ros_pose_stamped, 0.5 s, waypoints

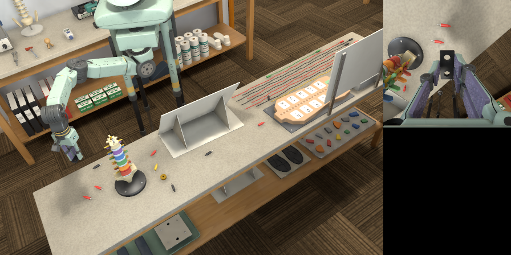R 787 -254 988, 1 0 -100, -28 -96 0, 23. Base. Camera 1717 347 2039, -70 -7 -71, 2 99 -11
pose: {position: {x: 0.7873, y: -0.2538, z: 0.9884}, orientation: {x: -0.990, y: 0.140, z: -0.003, w: 0.000}}
gripper: {position: 0.0235}
base: {forward: 0.0000, left: 0.0000, turn_left: 0.000}

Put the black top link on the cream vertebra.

pose: {position: {x: 0.7830, y: -0.1567, z: 1.0895}, orientation: {x: -0.986, y: -0.165, z: -0.002, w: 0.001}}
gripper: {position: 0.0188}
base: {forward: -0.0001, left: 0.0002, turn_left: 0.000}
